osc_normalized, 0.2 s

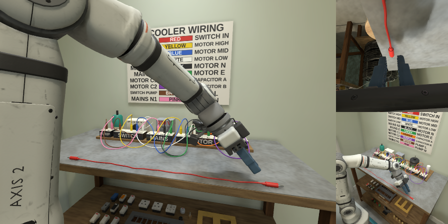R 397 -334 51, -2 -64 -77, 100 -4 0, 17. Camera -55 -208 248, 97 22 -14, 22 -97 0

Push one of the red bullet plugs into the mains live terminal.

[-0.013, -0.110, -0.071, 0.000, 0.000, 0.000, 0.69]
